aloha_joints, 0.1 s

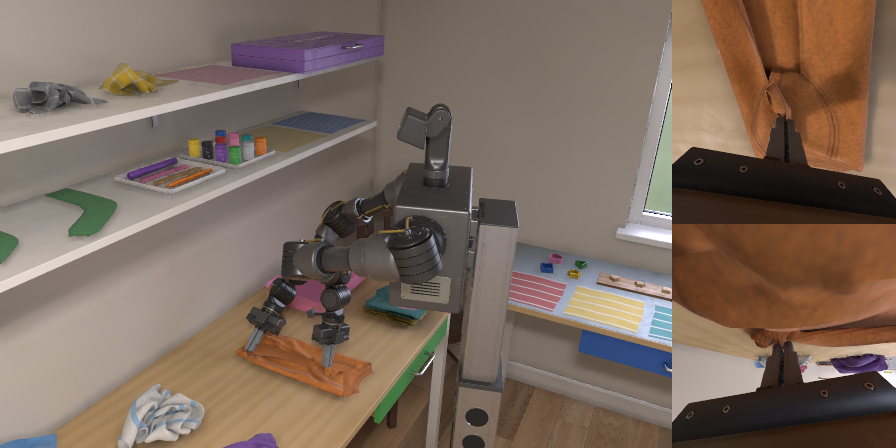R joints 58 24 -110 66 -3 10 50, 592 -69 35, 31 71 -63, -95 25 -17, 3. L joints 70 -24 -126 80 -74 -13 -21, 332 -37 43, 6 23 -97, -63 -74 -22, 2. Torso joints 846. Base. Camera -11 1496 1152, 19 -90 -38, -98 -21 2
[1.223, -0.411, -2.198, 1.391, -1.294, -0.223, -0.364, 0.02, 1.020, 0.413, -1.912, 1.145, -0.061, 0.166, 0.879, 0.03, 0.846, 0.000, 0.000, 0.000]

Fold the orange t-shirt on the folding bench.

[1.221, -0.374, -2.181, 1.421, -1.234, -0.250, -0.389, 0.15, 1.044, 0.414, -1.920, 1.171, -0.101, 0.120, 0.893, 0.17, 0.846, 0.000, 0.000, 0.000]
